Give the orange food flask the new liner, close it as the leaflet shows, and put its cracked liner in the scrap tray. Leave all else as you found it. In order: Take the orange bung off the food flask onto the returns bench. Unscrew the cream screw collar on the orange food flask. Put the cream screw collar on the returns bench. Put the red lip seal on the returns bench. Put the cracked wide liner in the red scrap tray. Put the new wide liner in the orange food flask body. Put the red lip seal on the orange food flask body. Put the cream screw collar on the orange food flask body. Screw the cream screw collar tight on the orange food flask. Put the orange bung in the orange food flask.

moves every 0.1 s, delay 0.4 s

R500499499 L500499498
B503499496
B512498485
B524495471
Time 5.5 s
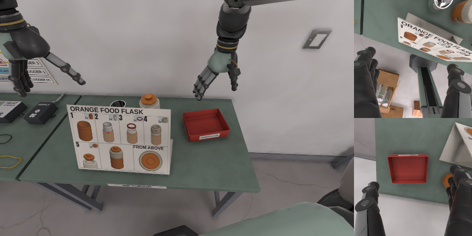C547 R536581360500600500403500475126t500425645i523574647m500574647r477574647e587494305 L407562342500600500597500525126t500576645i523426647m500426647r477426647e405489265

B534493460
B541490451
B544490446
L503498498 B544490447
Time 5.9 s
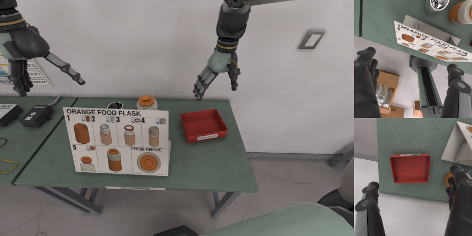C547 R536580361500600500403500475126t500425645i523574647m500574647r477574647e586494307 L407561342500600500597500526126t500576645i523426647m500426647r477426647e405490265

B540491452
B532492460
B521495472
B511497486
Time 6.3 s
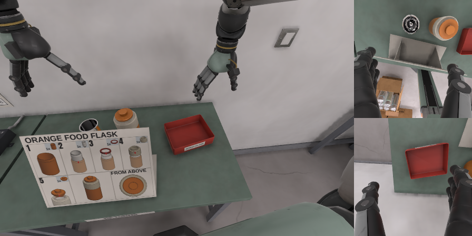C547 R536581360500600499403500475126t500425645i523574647m500574647r477574647e585494303 L407563342500600499597500525126t500576645i523426647m500426647r477426647e405490260

hold
hold
hold
hold
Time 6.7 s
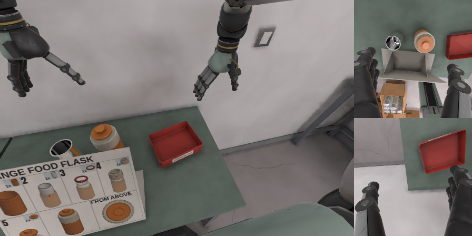C547 R536581359500600499403500475126t500425645i523574647m500574647r477574647e586494302 L407562341500600499597501525126t500576645i523426647m500426647r477426647e404489262

hold
hold
hold
hold
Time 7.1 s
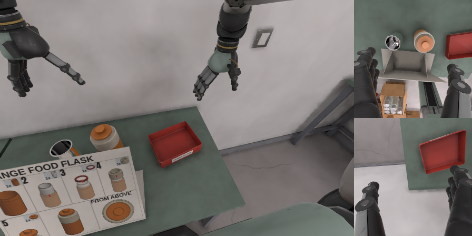C547 R536580360500600500403500475126t500425645i523574647m500574647r477574647e587494305 L407562342500600500597500525126t500576645i523426647m500426647r477426647e405489266

hold
R515504492499501502500 L502505499500500501500t500499500i500501500m500501500r500501500
R530510486497502504500 L504512500499501501500
R537514480496504507500 L507514499499502501500e502503506
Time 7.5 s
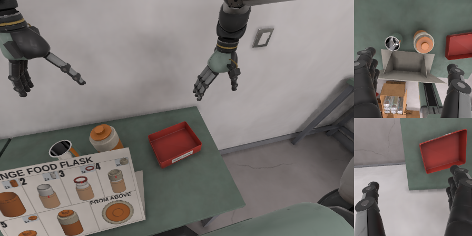C547 R536581360500600500403500475126t500425645i523574647m500574647r477574647e587494304 L407562342500600499597500525126t500576645i523426647m500426647r477426647e405489265

R536518475495505509500 L508513499499502502500
R532522472493507511500e547527481 L507514498499502502500
R527523472493508513500e544529479 L506516498500503501500
R520525472492509514500 L505517498500504501500
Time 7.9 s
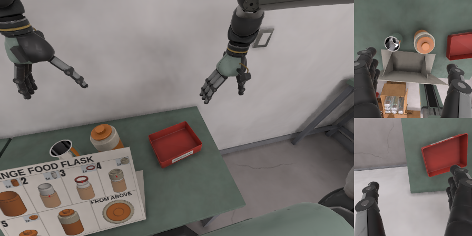C547 R544583356496600497403495477126t500425645i523574647m500574647r477574647e595496302 L409565342499600499597501524126t500575645i523427647m500427647r477427647e405490266

R514527472491510515500 L505518498499504501500
R508528473491511516500 L506518499500504500500
R504529474490512517500 L507518499500505500500
R498529475489513517500 L506518498500505500500
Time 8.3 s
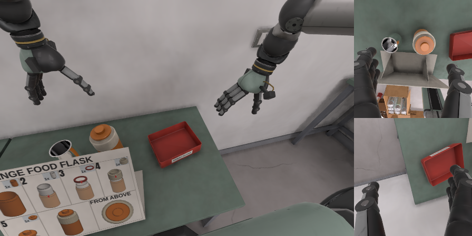C547 R557593345477597489404476489126t500425645i523574647m500574647r477574647e615508293 L411572342496600498598504520126t500575645i523427647m500427647r477427647e404492267

R492528476487513517500 L506517498500505500500
R485531475483515519500 L505518498500505500500
R480533475480517520500 L505518499501504499500
R475533476477516519500 L506519498501504499500
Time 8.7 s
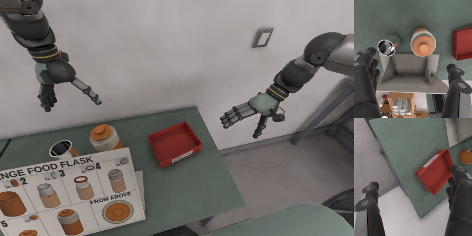C547 R559606333451585482413452511126t500425645i523574647m500574647r477574647e633532283 L414581342495600497599505513126t500575645i523427647m500427647r477427647e403494269

R472529479476514517500 L506518497500505499500
R474525482478512513500 L505518498500505499500e494512507
R477522484479510510500e494531493 L505518499501504499500
R478519486479509508500e491537495 L505517499501504498500e493514506
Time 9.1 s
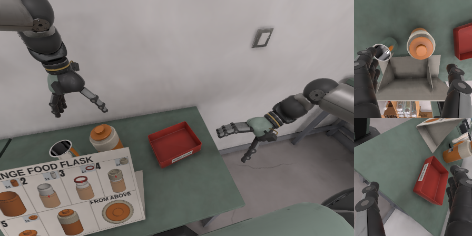C547 R551620323424561476436438545126t500425645i523574647m500574647r477574647e639562273 L417589342496600498600505507126t500575645i523427647m500427647r477427647e401497271

R476519486477508508500 L505517499501504498500e491517507
R472522485474507507500 L505515499501504499500e493515506
R467525483471505506500 L505515499501503499500e497510505
R467525483470504504500 L505514499501503498500e498508505
